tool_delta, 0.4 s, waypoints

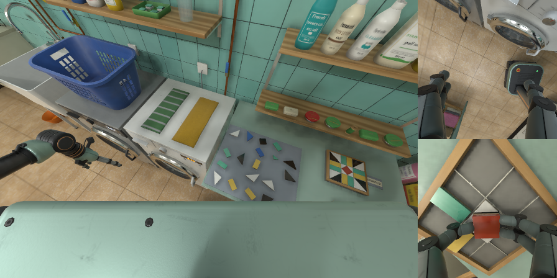R 729 777 -35, 0 100 0, 81 0 59, 37, tips 0 -28 130, 12 25 130, -12 25 130. L -511 643 228, 0 100 0, 100 0 0, 126, tips 0 75 145, 12 -74 147, -12 -74 147. Base. Camera 801, 0 87 50, 100 0 0

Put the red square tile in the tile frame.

R500500500500500500499t500499500i500499500m500500499 L500500500 B500500500
